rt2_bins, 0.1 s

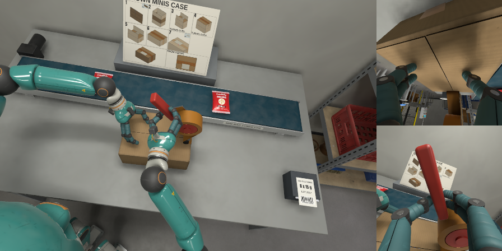R 597 -84 1097, 90 43 -9, 43 -82 39, 16, tips 0 -17 145, 12 14 145, -12 18 146. L 552 10 914, 2 -56 -83, 99 14 -7, 89, tips 0 54 146, 12 -52 147, -12 -52 147. Base. Camera 273 -286 1745, 44 16 -88, 53 -84 11

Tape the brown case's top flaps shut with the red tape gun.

0 128 128 128 128 128 128 253 128 128 128 128 128 128 128 128 128 128 130 137 128 128 128 61 128 128 128 128 128 128 128 128 128 128 128 128
